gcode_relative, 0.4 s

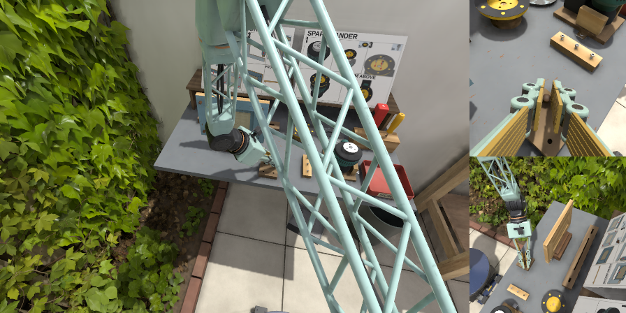R 691 188 857, 41 -58 -71, -82 -57 -1, 11. Camera 56 227 1582, 64 14 -75, 21 -98 0

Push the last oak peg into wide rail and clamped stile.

G91 G1 X-0.3 Y5.4 Z40.8 A2.0 B-3.8 C-3.5 S0.0
